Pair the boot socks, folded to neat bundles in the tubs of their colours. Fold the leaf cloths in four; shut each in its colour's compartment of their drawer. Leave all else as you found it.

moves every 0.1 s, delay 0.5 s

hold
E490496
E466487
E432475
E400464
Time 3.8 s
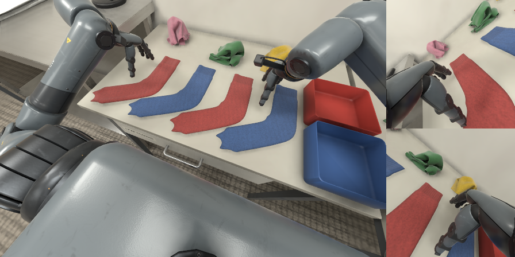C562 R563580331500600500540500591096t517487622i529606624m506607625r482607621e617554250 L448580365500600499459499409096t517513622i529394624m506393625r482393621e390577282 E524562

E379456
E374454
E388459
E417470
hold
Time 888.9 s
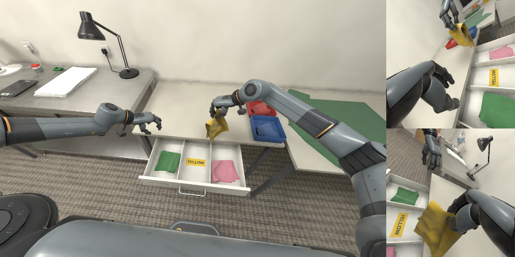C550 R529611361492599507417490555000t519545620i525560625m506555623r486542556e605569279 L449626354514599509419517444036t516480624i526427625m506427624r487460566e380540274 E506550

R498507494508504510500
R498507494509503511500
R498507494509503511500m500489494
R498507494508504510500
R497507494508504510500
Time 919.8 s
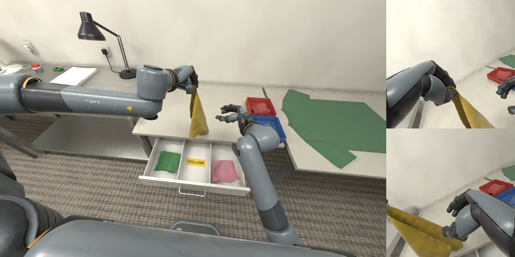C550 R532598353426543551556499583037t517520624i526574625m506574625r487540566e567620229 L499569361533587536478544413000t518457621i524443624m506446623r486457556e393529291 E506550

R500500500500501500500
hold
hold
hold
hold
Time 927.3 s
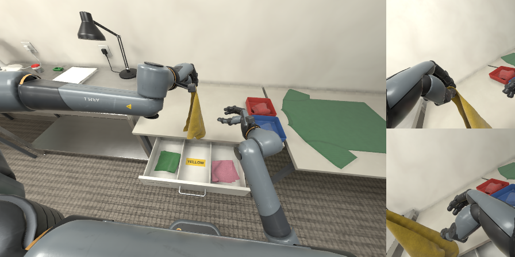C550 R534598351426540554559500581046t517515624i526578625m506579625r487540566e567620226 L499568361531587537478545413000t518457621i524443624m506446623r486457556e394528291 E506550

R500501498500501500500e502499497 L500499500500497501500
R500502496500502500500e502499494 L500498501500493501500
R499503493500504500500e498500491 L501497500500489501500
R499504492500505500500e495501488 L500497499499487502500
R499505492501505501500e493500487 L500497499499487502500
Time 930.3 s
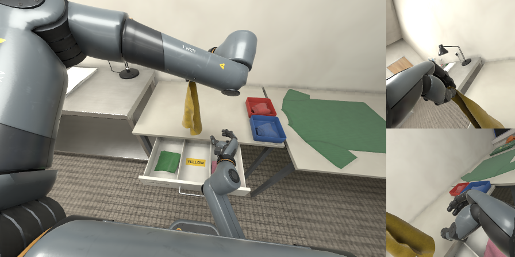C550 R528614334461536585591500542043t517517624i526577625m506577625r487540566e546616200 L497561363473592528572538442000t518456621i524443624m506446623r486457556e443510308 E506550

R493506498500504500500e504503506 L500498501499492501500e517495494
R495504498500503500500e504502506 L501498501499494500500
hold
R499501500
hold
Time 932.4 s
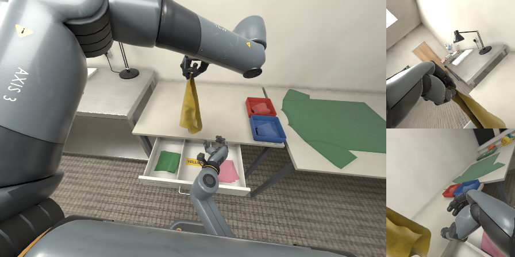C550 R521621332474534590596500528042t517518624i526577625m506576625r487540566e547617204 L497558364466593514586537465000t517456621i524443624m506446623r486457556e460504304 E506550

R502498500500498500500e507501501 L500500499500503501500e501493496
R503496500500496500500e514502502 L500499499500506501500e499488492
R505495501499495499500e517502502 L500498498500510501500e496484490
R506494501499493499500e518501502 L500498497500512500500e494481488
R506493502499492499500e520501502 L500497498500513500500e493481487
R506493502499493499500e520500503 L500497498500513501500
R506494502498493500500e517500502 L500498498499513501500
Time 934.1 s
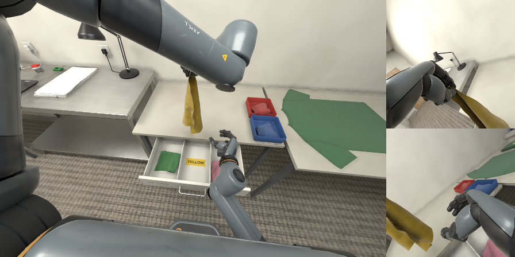C550 R527614334451539578584499554042t517518624i526577625m506576625r487540566e566617206 L498556363474592529557539428000t518456621i524443624m506446623r486457556e448490295 E506550

R502496503501493501500m500499500 L500497498500513500500m500506497
R502497504501493502500 L500497499500513500500
R501497504501492502500t500501500 L500498499500514501500t501489495
R501497504501492502500i500499500 L500498499500514501500
R502497504501492502500 L500498499499513500500
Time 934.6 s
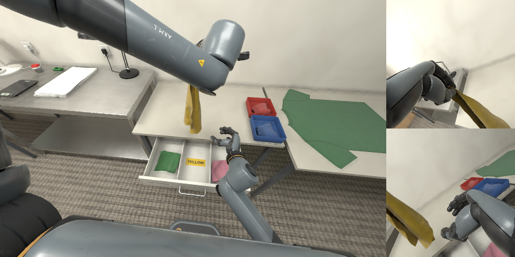C550 R528612335440541569576500565042t517518624i526576625m506576625r487540566e575616209 L498555362481592534537539416000t518456621i524443624m506446623r486457556e438489293 E506550

R502497504502492502500 L500498499499513500500e481501493
R501498503502493502500t500501500 L499498499500513500500
R501498504501493502500 L499497498500513500500
R501498505501492501500t500501500m500499500 L499497499499513500500
R501498505502492501500i500499500 L500497500499514501500
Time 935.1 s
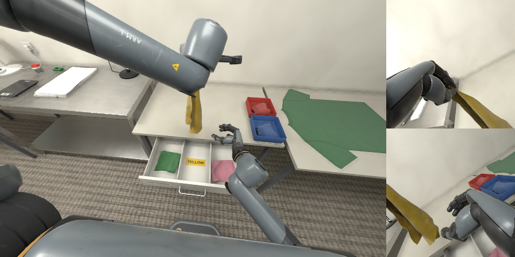C550 R528610337430537561565501576040t517518624i526575625m506575625r487540566e584613212 L498554362488592537514539409000t518456621i524443624m506447623r486457556e427490291 E506550

R502499505502493502500 L500498500500513501500
R502499504501493502500 L500498499500512500500
R501498503501494501500 L500498498500510500500
R501499503501495501500 L500498499500508500500
R501500502500497501500 L500498500499506500500
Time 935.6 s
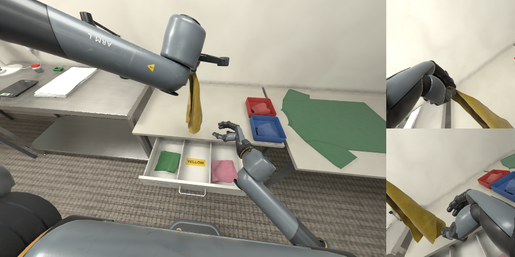C550 R528609339420533551554500584039t517519624i526575625m506574625r487540566e594609216 L498552361497592538491538408000t518456621i524443624m506447623r486457556e417492288 E506550

L500499500
R500499500500499500500 L500499500500501500500
hold
hold
hold
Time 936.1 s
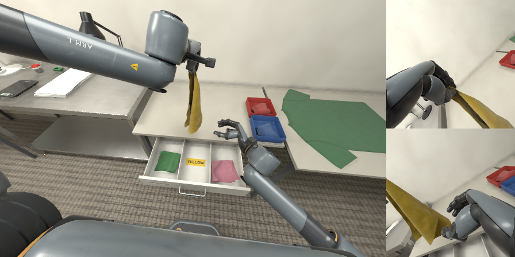C550 R529609341414530542544500590038t517519624i526574625m506574625r487540566e601605221 L499552361503592538473538411000t517456621i524443624m506447623r486457556e409496285 E506550

hold
hold
hold
hold
hold
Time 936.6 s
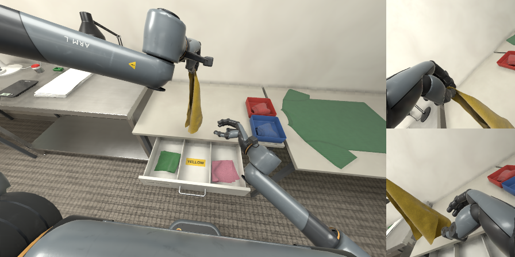C550 R529608341414530541543500590038t517519624i526574625m506574625r487540566e603603222 L499551361504593538472537412000t517456621i524443624m506447623r486457556e408496285 E506550

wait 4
L500500500500503502500e501497498
L500500500501506504500
L500500500501509507500
L501500500501511509500
L501499500501512509500
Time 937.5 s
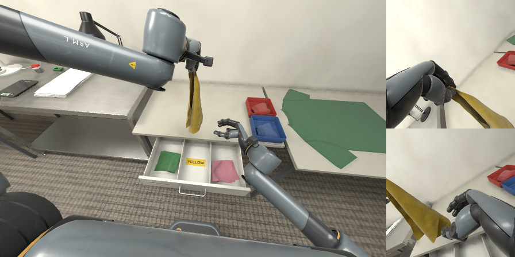C550 R529608341414530541543500590038t517519624i526574625m506574625r487540566e602603222 L499551361504593538472537412000t517456621i524443624m506447623r486457556e408496285 E506550

L500500500501512509500
L499500500501512510500
L500500500502512510500
L501500500502511509500
L501500500501511509500e504494496
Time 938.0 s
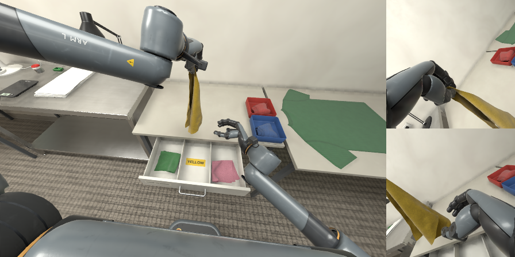C550 R529609341414530541543500590038t517519624i526574625m506574625r487540566e602603222 L499551361499592539455534417000t517456621i524443624m506447623r486457556e408495284 E506550

L500500500502511509500
R500500500 L500500499504511509500
L500500499505511509500
L499500499506511509500
L499500499507511509500
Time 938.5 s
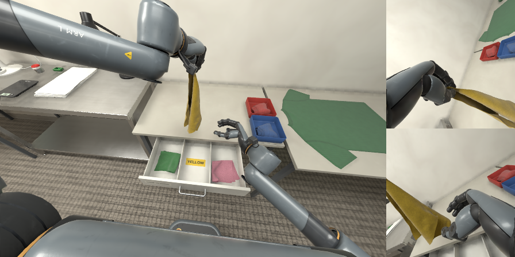C550 R529609341414530541543500590038t517519624i526574625m506574625r487540566e602603222 L499552361492590542433526431000t518456621i524443624m506447623r486457556e408495283 E506550

L500500499507511509500
L500500499507510508500t501489496e495506502
L500501499507510508500
L499502499507511509500
L499501499507511509500
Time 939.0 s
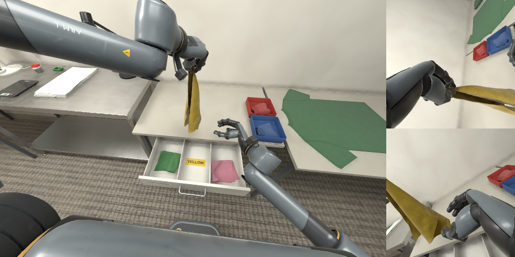C550 R529608341414530541543500590038t517519624i526574625m506574625r487540566e602603222 L499551362486584552416518448000t518456621i524443624m506447623r486457556e408493281 E506550

L499500499507510508500
L500500499506510508500
L499501499506509508500
L499501499505508507500e496503500
L499501500504507505500
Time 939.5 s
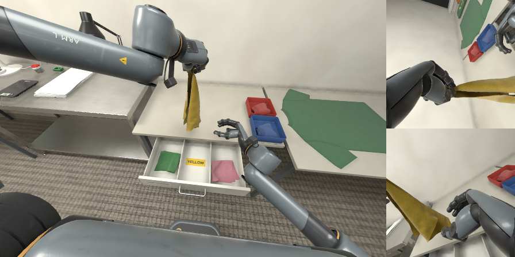C550 R529609341414530541543500590038t517519624i526574625m506574625r487540566e602603222 L499551361485574566406509468000t518456621i524443624m506447623r486457556e406495281 E506550

L499500500503505504500e496505501
hold
hold
L501499500
hold
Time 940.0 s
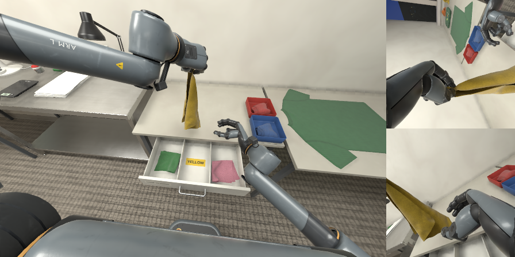C550 R529609341414530541543500590038t517519624i526574625m506574625r487540566e602604222 L498551361488564576401498485000t518456621i524443624m506447623r486457556e404496280 E506550

hold
hold
hold
hold
hold
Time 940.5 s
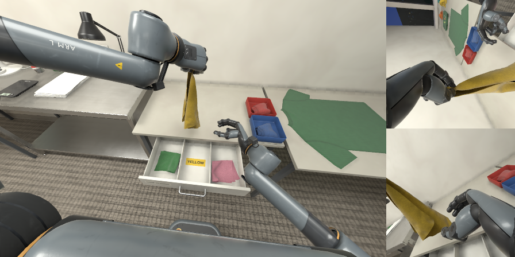C550 R529609341414530541543500590038t517519624i526574625m506574625r487540566e602603222 L498551361488562578401496488000t518456621i524443624m506447623r486457556e403497281 E506550

hold
hold
hold
hold
hold
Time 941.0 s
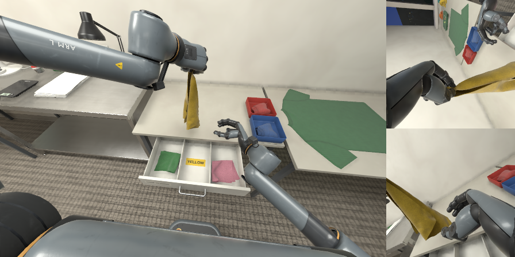C550 R529609341414530541543500590038t517519624i526574625m506574625r487540566e602603222 L498551362488562578401496488000t518456621i524443624m506447623r486457556e403497281 E506550

hold
hold
hold
hold
hold
hold
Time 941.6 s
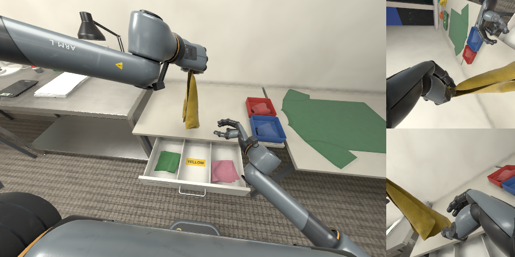C550 R529609341414530541543500590038t517519624i526574625m506574625r487540566e602603222 L498551361488562578401496488000t518456621i524443624m506447623r486457556e403497281 E506550

hold
hold
hold
hold
hold
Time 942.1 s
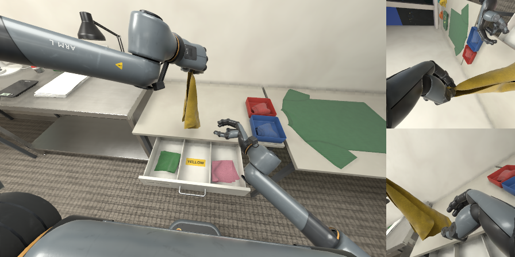C550 R529609341414530541543500590038t517519624i526574625m506574625r487540566e602603222 L498551361488562578401496488000t518456621i524443624m506447623r486457556e403497281 E506550

hold
hold
hold
hold
hold
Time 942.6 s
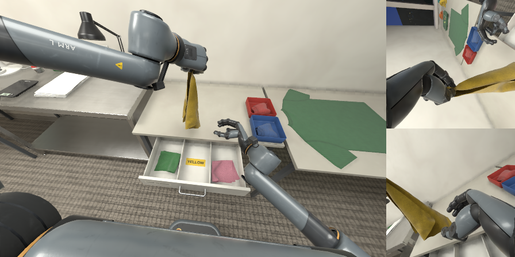C550 R529609341414530541543500590038t517519624i526574625m506574625r487540566e602603222 L498551361488562578401496488000t518456621i524443624m506447623r486457556e403497281 E506550

hold
L500481499
L500469499e501489488
L501501499e496507504
L500546500e494526522
L499569502e494536530
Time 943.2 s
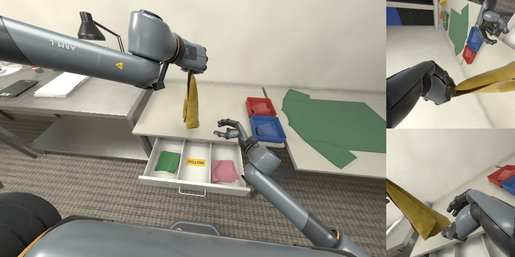C550 R529609341414530541543500590038t517519624i526574625m506574625r487540566e602603222 L498551362488562578401496488000t518456621i524443624m506447623r486457556e403497281 E506550

L499552503e496528522
L499490501e500495495
L500431498e504464470
L502440493e504470474
L502511494e499505504
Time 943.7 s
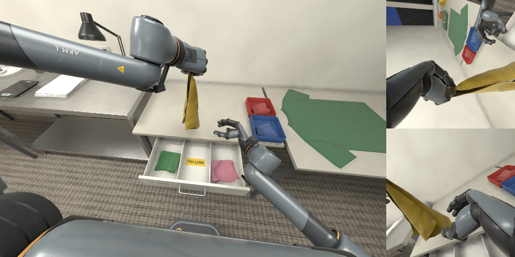C550 R529608341414530541543500590038t517519624i526574625m506574625r487540566e602604223 L498557362488562578401496488000t518456621i524443624m506447623r486457556e402499283 E506550

L499572502e496535530
L497554506
L498481504
L501425498
L504452491e505475480
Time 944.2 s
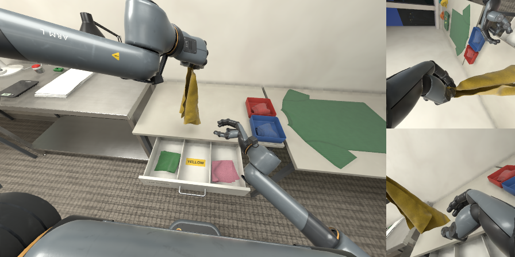C550 R529608342414529541543499590038t517519624i526574625m506574625r487540566e602604223 L498547362489561578401496489000t518456621i524443624m506447623r486457556e402497281 E506550

L503526494e500511512
L499579504e497538534
L497545509e498521517
L498473504e501485486
L501448494e502474477
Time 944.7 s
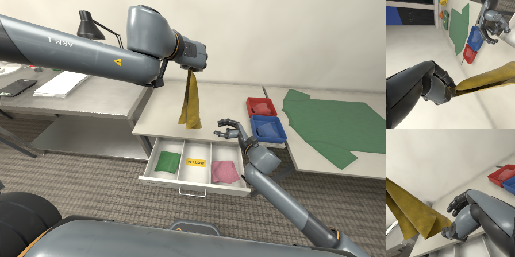C550 R529609341414530541543500590038t517519624i526574625m506574625r487540566e603604221 L499546362489561578401497489000t518456621i524443624m506447623r486457556e403498281 E506550

L503469488e502486487
Le501497497
hold
hold
hold
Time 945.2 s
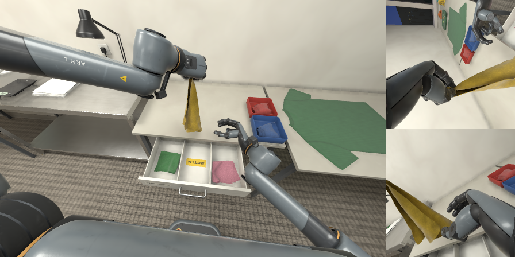C550 R529609340414530541543500590038t517519624i526574625m506574625r487540566e603603219 L499555361489562578401497488000t518456621i524443624m506447623r486457556e403501282 E506550

hold
L502498496
hold
L500500501
L500500500
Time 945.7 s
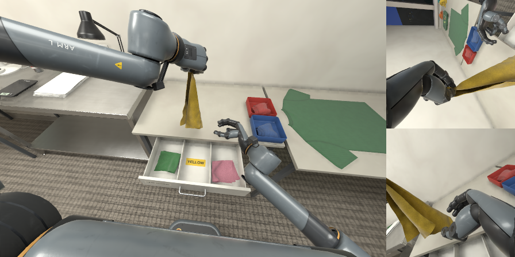C550 R529609341414530541543500590038t517519624i526574625m506574625r487540566e603603221 L498551361488562577401496488000t518456621i524443624m506447623r486457556e403497280 E506550

hold
hold
hold
hold
hold
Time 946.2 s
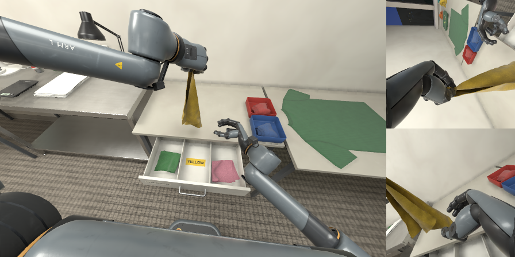C550 R529608341414530541543500590038t517519624i526574625m506574625r487540566e603603222 L499551361488562578401496488000t518456621i524443624m506447623r486457556e403497281 E506550

hold
hold
hold
hold
hold
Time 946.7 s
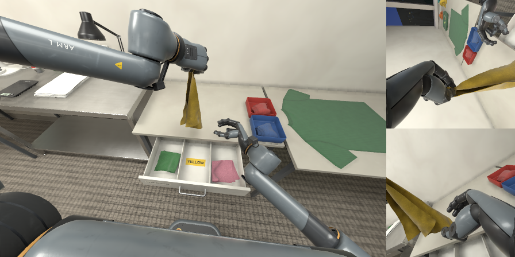C550 R529608341414530541543500590038t517519624i526574625m506574625r487540566e602603222 L499551361488562578401496488000t518456621i524443624m506447623r486457556e403497281 E506550

hold
hold
hold
hold
hold
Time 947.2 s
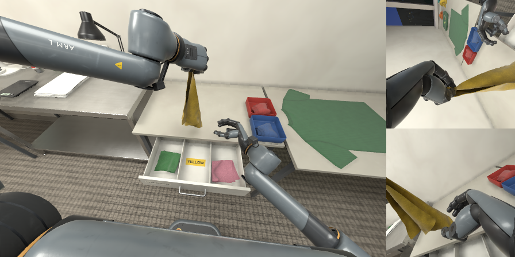C550 R529608341414530541543500590038t517519624i526574625m506574625r487540566e602603222 L499551361488562578401496488000t518456621i524443624m506447623r486457556e403497281 E506550

hold
hold
hold
hold
hold
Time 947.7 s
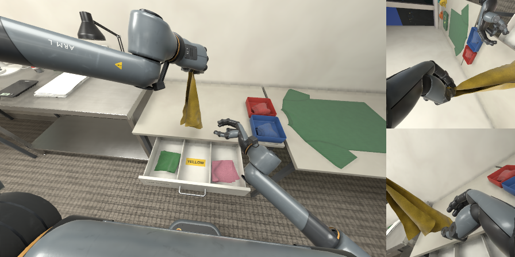C550 R529608341414530541543500590038t517519624i526574625m506574625r487540566e602603222 L499551361488562578401496488000t518456621i524443624m506447623r486457556e403497281 E506550

hold
hold
hold
hold
hold
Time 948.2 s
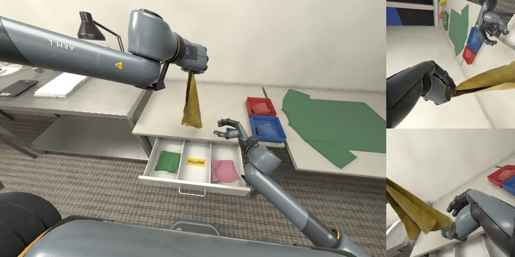C550 R529608341414530541543500590038t517519624i526574625m506574625r487540566e602603222 L499551361488562578401496488000t518456621i524443624m506447623r486457556e403497281 E506550

hold
hold
hold
hold
hold
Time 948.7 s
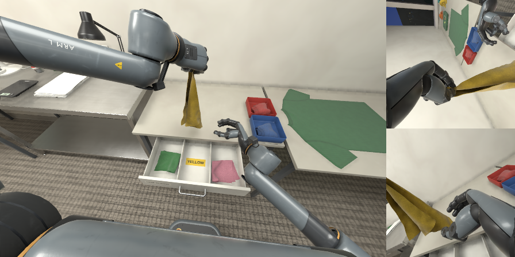C550 R529608341414530541543500590038t517519624i526574625m506574625r487540566e602603222 L499551361488562578401496488000t518456621i524443624m506447623r486457556e403497281 E506550

hold
hold
hold
L500500500499502500500
L499499500497505500500
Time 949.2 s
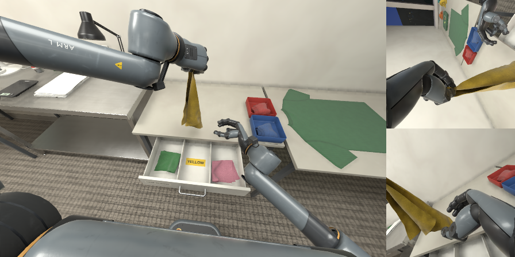C550 R529608341414530541543500590038t517519624i526574625m506574625r487540566e602603222 L499551361488562578401496488000t518456621i524443624m506447623r486457556e403497281 E506550

L498499501495508499500
L498499501493509498500e498497495
L498498501493509498500e499498497
L498499501493509499500e501497498
L498499502494510499500
L499500501494510499500
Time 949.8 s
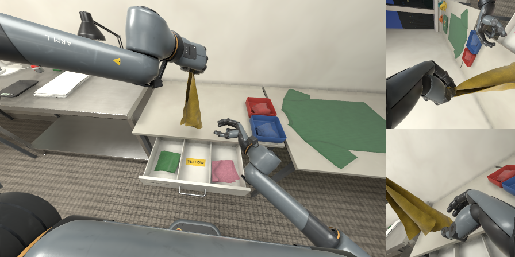C550 R529608341414530541543500590038t517519624i526574625m506574625r487540566e602603222 L499551361492564576400496494000t518456621i524443624m506447623r486457556e403497280 E506550

L499500500494510500500
L498500500494511500500
L497500500495512499500
L498500500495512499500
L498499500495511500500
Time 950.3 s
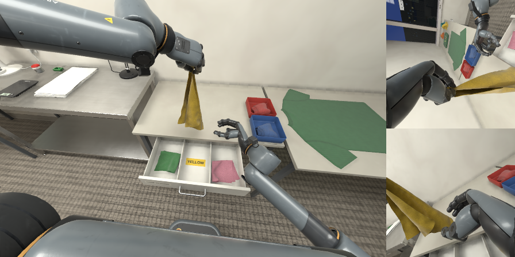C550 R529609341414530541543500590038t517519624i526574625m506574625r487540566e602603222 L498551361508573568401499512000t518455621i524443624m506447623r486457556e403496279 E506550

L499499500495511500500
L499500500496511500500
L498500500496511500500
L498499500496512500500
L498499500496512500500
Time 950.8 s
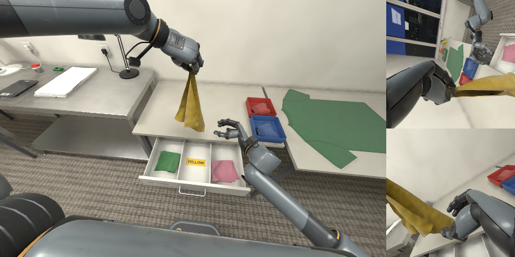C550 R529609341414530541543500590038t517519624i526574625m506574625r487540566e603603222 L498551361521579557405502532000t518455621i524443624m506447623r486457556e400504284 E506550

L499500500497512500500e505515514
L499500500497511501500
L498501501497510501500e506514513
L499500501498509500500
L499500500498507500500
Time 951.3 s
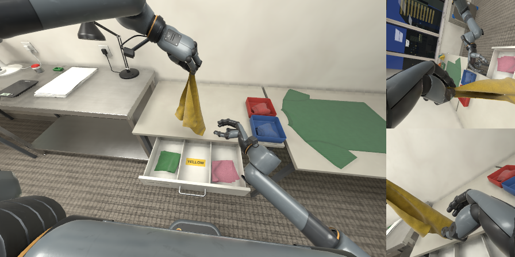C550 R529609341414530541543500590038t517519624i526574625m506574625r487540566e602603222 L497551360533583546414505551000t518455621i524443624m506447623r486457556e401510290 E506550

L499499500499505500500e503508506
hold
hold
hold
hold
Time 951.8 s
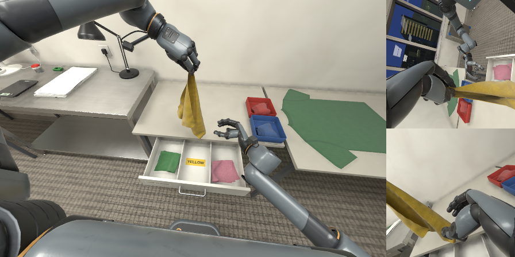C550 R529608341414530541543500590038t517519624i526574625m506574625r487540566e603603222 L497551360540585535425508566000t518455621i524443624m506447623r486457556e404516296 E506550

hold
hold
L499501501
L498501502
L498501502
hold
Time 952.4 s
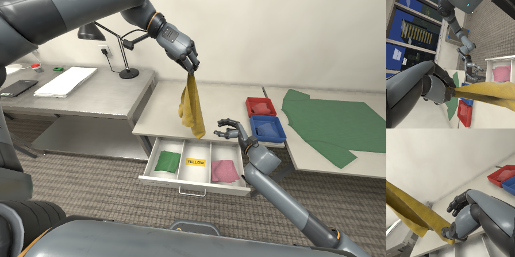C550 R529608341414530541543500590038t517519624i526574625m506574625r487540566e603603222 L497551360541585533428508569000t518455621i524443624m506447623r486457556e405518298 E506550

hold
hold
hold
hold
hold
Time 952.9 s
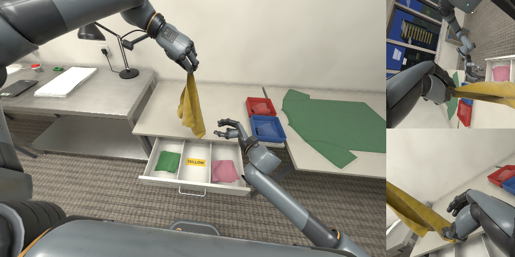C550 R529608341414530541543500590038t517519624i526574625m506574625r487540566e603603222 L496551361541585533428508569000t518455621i524443624m506447623r486457556e405519298 E506550

hold
hold
hold
hold
hold
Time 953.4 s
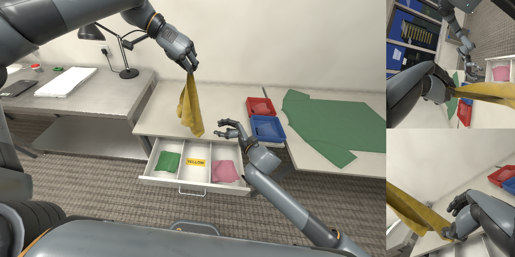C550 R529608341414530541543500590038t517519624i526574625m506574625r487540566e603603222 L496551361541585533428508569000t518455621i524443624m506447623r486457556e405519298 E506550

hold
hold
hold
hold
hold
